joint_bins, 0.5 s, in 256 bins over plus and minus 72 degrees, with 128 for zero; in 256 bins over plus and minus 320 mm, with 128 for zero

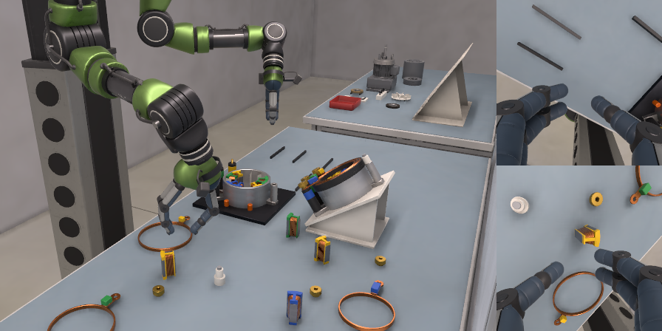R joints 29 -17 100 22 -74 114, 303 -340 900, -27 -13 -96, -80 -52 29, 34, tips 0 -26 145, 12 25 146, -12 25 147. L joints 22 -14 105 40 -96 83, 362 258 951, 0 0 -100, 22 -98 0, 26, tips 0 22 146, 12 -21 147, -12 -21 147. Torso joints 841. Base. Camera 623 -1099 1365, -22 90 -38, 97 24 0

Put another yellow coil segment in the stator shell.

132 128 126 125 130 127 69 128 128 128 128 128 128 128 128 128 128 128 128 128 128 128 52 128 128 128 128 128 128 128 128 128 128 128 128 128
